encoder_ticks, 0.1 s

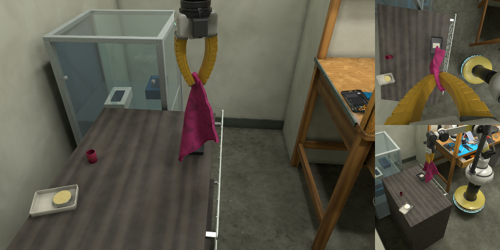R joints -79 34 94 0 90 61, 153 646 278, 0 0 -100, 31 -95 0, 7. Torso joints 17. Camera -470 580 594, 81 12 -58, 13 -99 -2
1146,2440,3120,2048,3070,2741,7,17

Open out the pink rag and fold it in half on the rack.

1146,2440,3121,2048,3069,2741,8,17
